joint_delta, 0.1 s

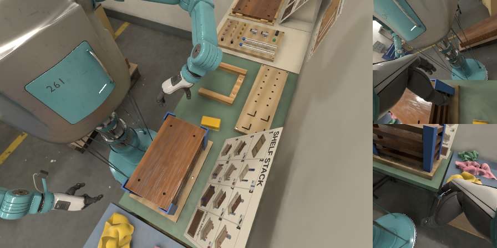R joints -37 48 -8 116 55 -31 15, 217 -251 54, -20 46 -87, 98 13 -15, 49, tips 15 4 124, 15 92 126, 6 43 72. L joints 60 54 -71 109 106 -82 -82, 320 194 229, 0 0 -100, 67 75 0, 79, tips 15 0 125, 21 -94 126, 4 -94 125. Torso joints 441. Base. Camera 615 -79 808, -31 33 -89, 80 59 -6

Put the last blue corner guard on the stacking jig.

R500500500500500500500499t500500500i500500500m500500500 L496553498524502556550501t500500500i500500500m500500500
